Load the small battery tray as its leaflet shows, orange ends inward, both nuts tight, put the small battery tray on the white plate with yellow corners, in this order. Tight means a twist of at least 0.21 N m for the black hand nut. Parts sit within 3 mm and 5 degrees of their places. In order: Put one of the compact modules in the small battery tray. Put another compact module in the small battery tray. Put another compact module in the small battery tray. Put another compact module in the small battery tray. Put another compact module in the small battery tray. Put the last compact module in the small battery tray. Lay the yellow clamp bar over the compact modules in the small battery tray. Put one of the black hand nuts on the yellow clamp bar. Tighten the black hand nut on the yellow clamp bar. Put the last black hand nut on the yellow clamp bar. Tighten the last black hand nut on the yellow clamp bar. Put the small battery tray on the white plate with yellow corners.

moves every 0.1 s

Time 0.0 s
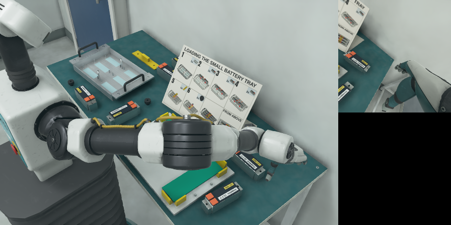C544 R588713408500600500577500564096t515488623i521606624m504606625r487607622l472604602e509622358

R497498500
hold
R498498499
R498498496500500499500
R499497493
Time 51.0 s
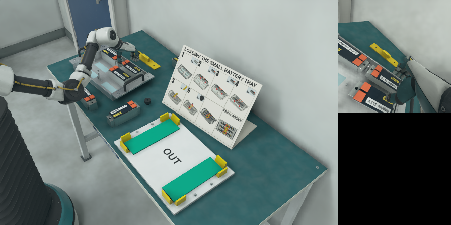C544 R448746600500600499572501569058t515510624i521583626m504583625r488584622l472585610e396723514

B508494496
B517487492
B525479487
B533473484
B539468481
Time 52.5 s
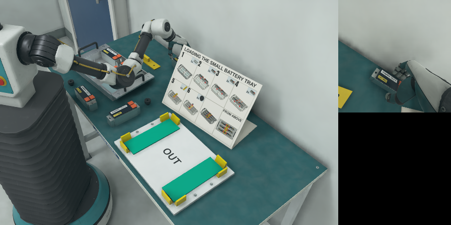C544 R512747615499600499583501556058t515510624i521583626m504583625r488584622l472585610e446723538

hold
R498497498 B500500500
R506499500
R515503502
R517504503
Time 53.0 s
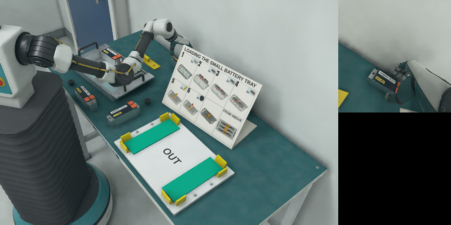C544 R515747615499600499583501556058t515510624i521583626m504583625r488584622l472585610e447722540

R514504501501500499500
R509506500
R506509499
R502509499
R500505499
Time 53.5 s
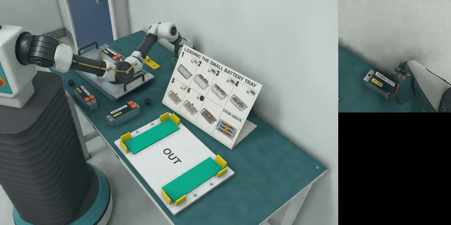C544 R519752615500600500583500556058t515510624i521583626m504583625r488584622l472585610e447721543

R499502499
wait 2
R499497499
hold
R499501500t500497500i500503500m500503500r500503500l501502500
R499509501
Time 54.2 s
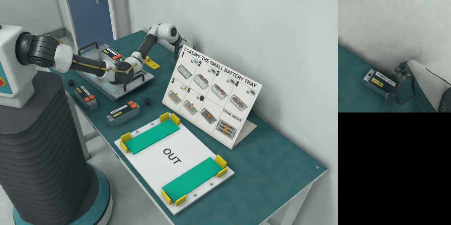C544 R520753615500600500583500556061t515509624i521585626m504585625r488585622l473587610e446721543

R498515501l500503500
R498517500500501500500
R498514500
R499510499
R499506499
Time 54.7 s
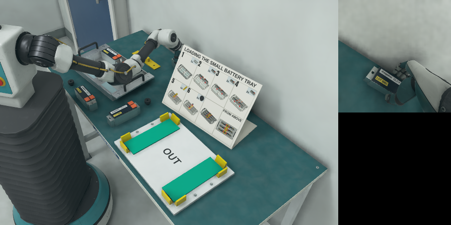C544 R520761616500600500583500555063t515508624i521586626m504586625r488586622l472589609e444723544

hold
R498500499
hold
hold
R499498499
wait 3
Rt500512500i500489500m500488500r500488500l500490500
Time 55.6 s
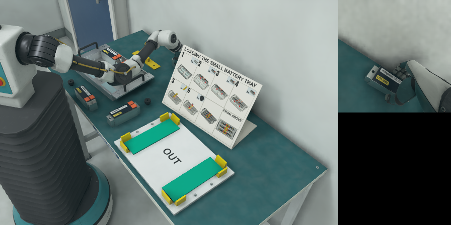C544 R520762616500600500583500555063t515508624i521586626m504586625r488586622l472589609e444724544

hold
Rt500511500i500488500m500488500r500488500l500491499
Rt500499500i500498500m500499500r500495500l500494499
Rt501511498i499495499m500499499r500498499
Rt502524495i499490498m500496498r500497499
Rt503532492i499486497m500493498r500496499
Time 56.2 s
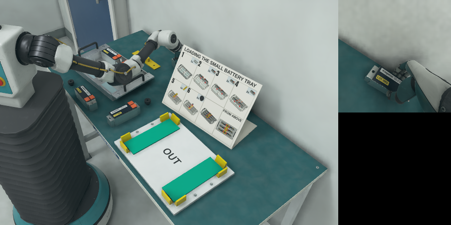C544 R520762616500600500583500555043t515517624i521575625m504575625r487575622l473575609e444724543

Rl500498500
R499495499500500500500t503532491i500483496m501489498
R499491499l500497500
R497483501
R495471502501499500500t501532491i499482496m500490497
R489461506501497499500
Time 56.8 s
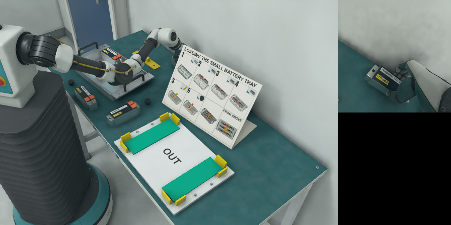C544 R519758616499600500583500556042t517518625i521575626m504575625r487574622l473573609e445723543

R481454510500495499500
R472458517500493500500
R465465523500491500500
R461476526500490501500
R458482527500489501500t499532491r501496499l501498500
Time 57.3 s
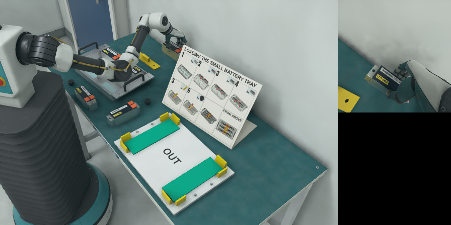C544 R505741626500600500575500566042t517517625i521575626m504574625r487574622l472572609e443722549

R461487524500489500500
R467492520500491500500
R477494514500494500500
R488496506500497500500
hold
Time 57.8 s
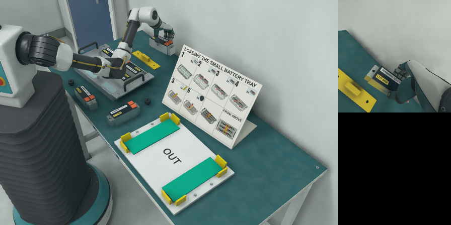C544 R492739635500600500566500575042t516517625i521574626m504574625r488574621l473572609e436724556

hold
Rt498532491l500499500
hold
B500502499
B498508498
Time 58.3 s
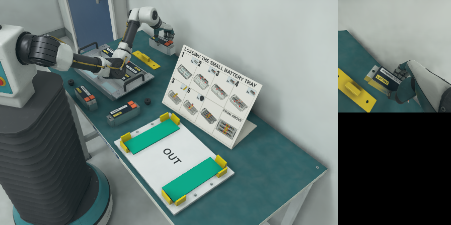C544 R492739635500600500566500575042t515517625i521574626m504574625r488574621l473573609e436724555

B496518496
B495527493
B494536490
B492544488
B490552486
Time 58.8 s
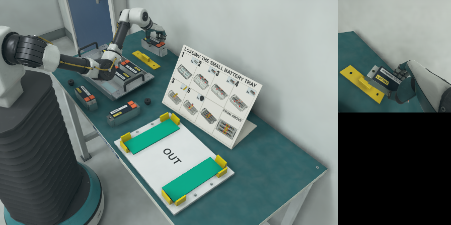C544 R479739631500600500568500574042t515517625i521574626m504574625r488574621l473573609e421724554

B490557485
B489560484
B488564483
B488565483
B489565483
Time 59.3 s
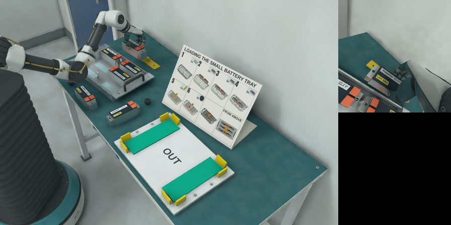C544 R452739625500600500572500569042t515517625i521574626m504574625r488574621l473573609e390724551

B489564483
B489562483
B490556485
B490551486
B491546488
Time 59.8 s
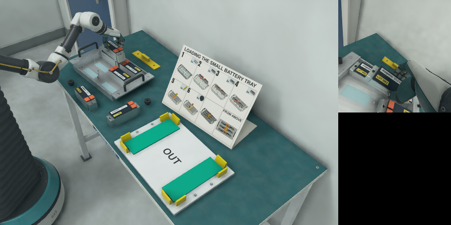C544 R427739621500600500576500565042t515517625i521574626m504574625r488574621l473573609e360724550

B493537490
Rt498532490i500483496r500497500 B495529492
B496520494
B498510497
hold
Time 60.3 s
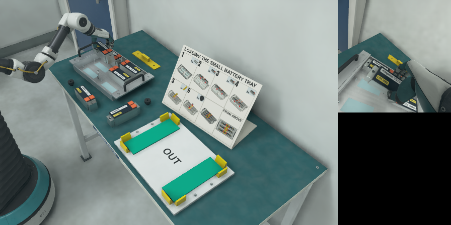C544 R415739619500600500578500563042t514517624i521574626m504575625r488575622l473573609e347724551

Rt499532491r500495499l500498500
hold
hold
hold
R491495504500498499500
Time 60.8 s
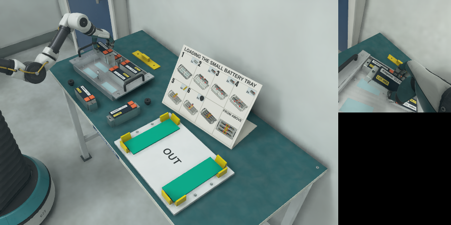C544 R416739619500600500578500563042t514517624i521574626m504574625r487575622l472573609e347724551

R487497508500497499500
R483500511500496500500
R483502511500496500500
R487503508500497499500
R492502504500498499500
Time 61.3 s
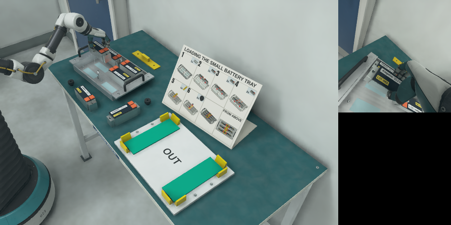C544 R409741624501600500574500567042t514517624i521574626m504574625r487575622l472573609e343727553

R496501501
R497499501
hold
hold
hold
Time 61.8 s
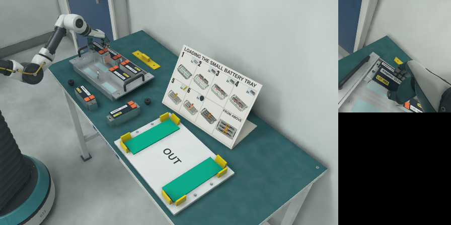C544 R408743625501600500573499568042t514517624i521574626m504574625r487575622l472573609e342728553

R499500499
R500507499500499501500
R500515499
R499519499
R498520499
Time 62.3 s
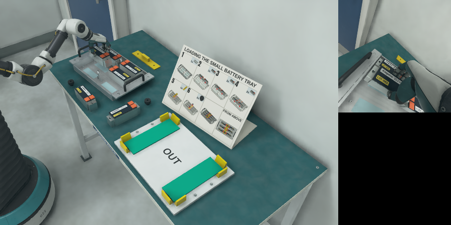C544 R409750625500600500573500569042t514517624i521574626m504574625r487575622l472573609e341729552

R498518499
R498512500
R498508499
R499505499t500532491i500484496l500498500
R499505499
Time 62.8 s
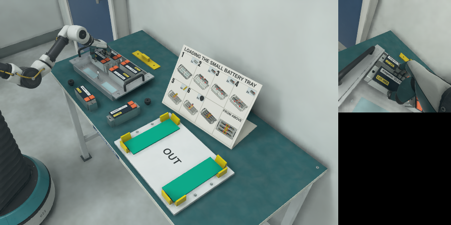C544 R409758625500600500573500569042t514517624i521574625m504574625r487575622l472573609e340732551

R498504500
R498504500
R498503500
R498502500
R498500500
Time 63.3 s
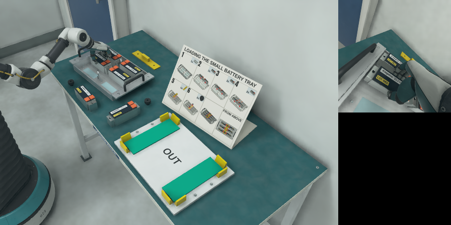C544 R409761625500600500573500569042t514517624i521574625m504574625r487575622l472573609e339732550

hold
R499500500500500500500
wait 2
R498501500t501525494i500488497m500493498r500497499
R498500500t500509499i500496500m500498500r500499500l500499500
R498499499t500499500i500501500m500501500r500501500l500501500
R498498499t500497500i500503500m500503500r500503500l500504500
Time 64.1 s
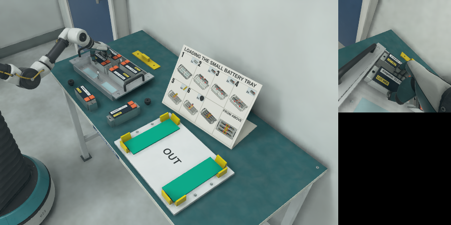C544 R409761625501600500573499569044t514515624i521575626m504575625r487575622l472573609e339732551

R498497499t500496500i500505500m500505500r500505500l500505500
R499495499t500493500i500509500m500510500r500508500l500511500
R499491499500501500500t501496500i500506500m501511500r500506500
R501486497t501499500m501512500
R503479491500504500500
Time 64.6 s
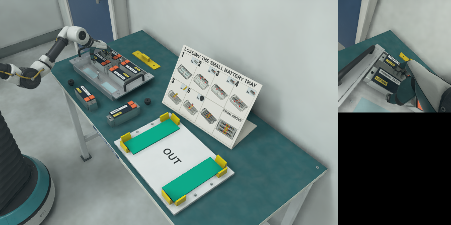C544 R409757624500600500574500568061t515510624i521583625m504587625r487583622l472585609e339732550

R506471483500508500500m500498500
R511469470500514500500t500501500m500495500
R515473459500520500500
R518481452500524500500
R520486448500526500500
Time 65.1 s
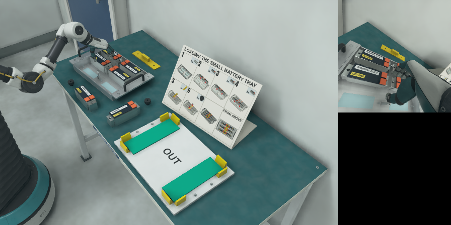C544 R416746606501600501591499541058t515511624i521583625m504583625r487584622l472586609e346730540

R521491447499526500500
R521495447499526501500
R521497446500527500500
R521497446500526500500
R521498445500526500500
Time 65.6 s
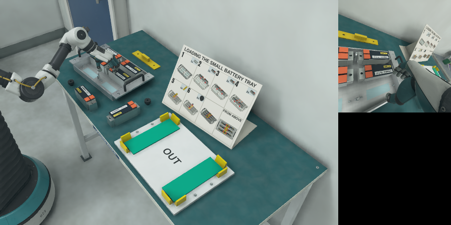C544 R427744579500600500600500496058t515511624i521583625m504583625r487584622l472586609e354725521

R521498445499527500500
R521498445499527500500
R520498446500527500500
R521497446500527500500
R520498446500527500500
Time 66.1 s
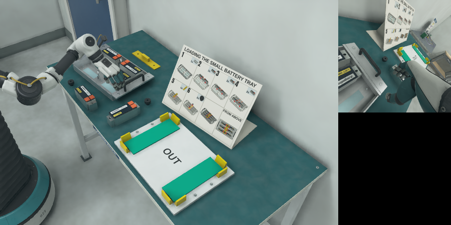C544 R438744551500600500587500451058t515511624i521583625m504583625r487584622l472586609e360713506

R520498446500526500500
R520500447500526500500
R518506453500523500500
R513513462499519500500
R507517476499512500500
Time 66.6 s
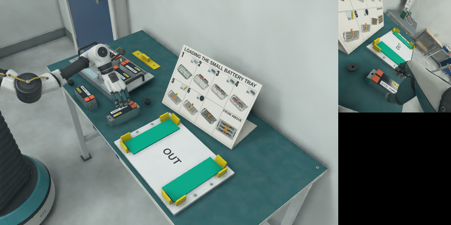C544 R448748528500600501561501421057t515511624i521583625m504583625r487584622l472586609e363707503

R502517490
R500511497
R498506499
R498501499500501499500
hold
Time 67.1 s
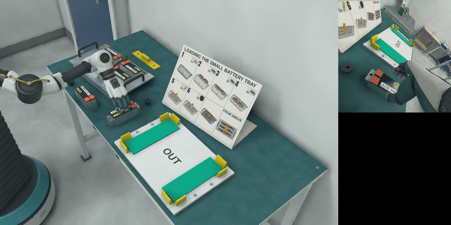C544 R448753526500600500559500419057t515511624i521583625m504583625r487584622l472586609e362710505

R498498500500500500500
hold
hold
R498504499t500497500i500503500m500503500r500503500l501501500
R498510499
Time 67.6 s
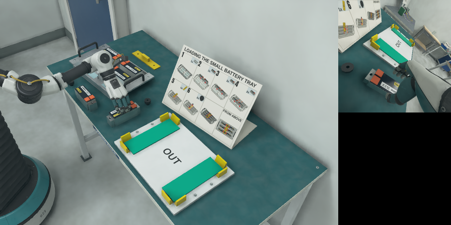C544 R448754526500600500559500420059t515510624i521584625m504584625r487584622l473586609e362710505

R497515499499500500500t500497500
R498513500l500501500
R498510500
R498506500l499501500
R498503499l499501500
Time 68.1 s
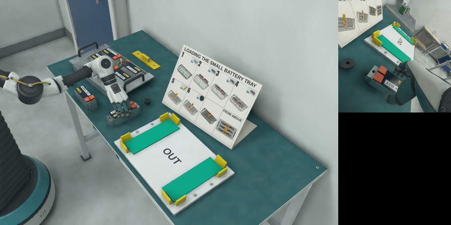C544 R448761526500600499559500420064t515508624i521586625m504586625r487586622l473588609e360714508

R498501499
hold
hold
hold
R498498500t500512500i500488500m500488500r500488500l500487500
hold
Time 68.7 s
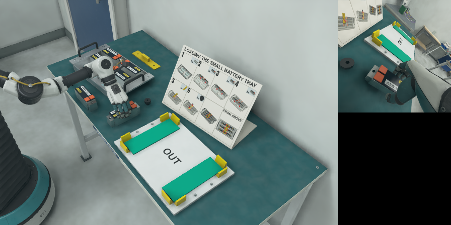C544 R448762526500600499559500420051t515513625i521579626m504580626r487580622l472580610e360715508

Rt500511500i500488500m500488500r500488500l500490500
Rt500510500i499500500m499500500r500500499l500496500
Rt501509499i499495499m500498499r500498499
Rt502521495i499489497m500494498r501497499
Rt503529491i500482496m500490497
Rr501495499
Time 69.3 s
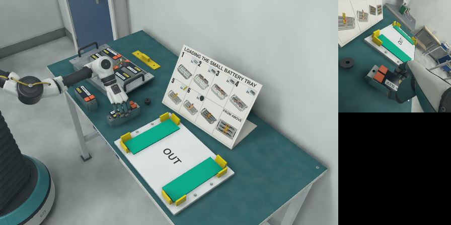C544 R448762526500600499560500420042t515519624i521576625m504577625r488577621l473574609e360715508

R498496500t503530491i500481496m500488497l500497500
R498492500
R499483501500499499500
R499471502500498499500
R500459507500495499500
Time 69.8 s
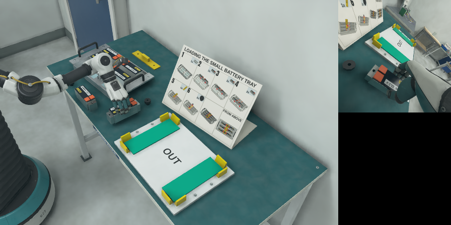C544 R448756527500600499561500421042t516519624i521576625m504576625r488576621l473571609e361712506

R500450515500491500500
R502450525500484500500
R502456533500479500500t500531491r500497500
R501466538501475500500
R498473539501473500500
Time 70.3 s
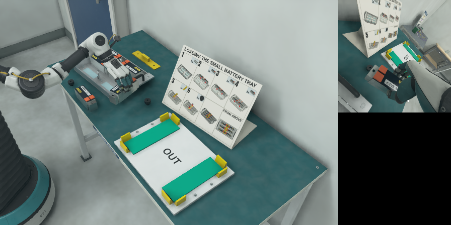C544 R450736542500600500584500445042t516519624i521576625m504576625r488576622l473571609e364707509

R495481537500473500500
R493485536500472499500
R491489534501472499500
R488492532501472500500
R485494530500473500500
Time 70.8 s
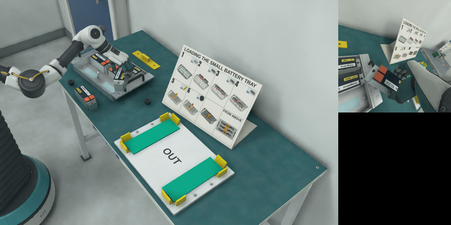C544 R446732560500600500600500491042t515519624i521576625m504576625r488576622l473571609e364707510

R482496528500473500500
R480496527501473500500
R477496524501473500500
R475496523501473500500
R472496521501473500500
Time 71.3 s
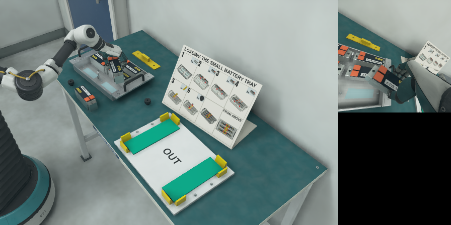C544 R438732572500600499594500533042t515519624i521576625m504576625r488576622l473571609e364703502

R471500520501473500500
R470507516500476500500
R474513512500480501500
R482517507501487501500
R490515504501493501500
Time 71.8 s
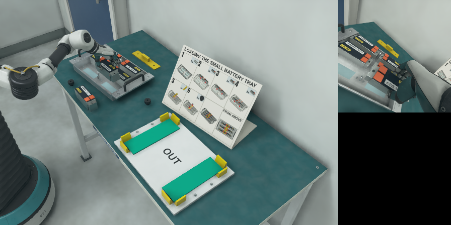C544 R425739581500600500574500567042t515519624i521576625m504576625r488576622l473571609e365694494

R495512501
R497505501t500531491m501489497r500496499
R498501500
R498498499
hold
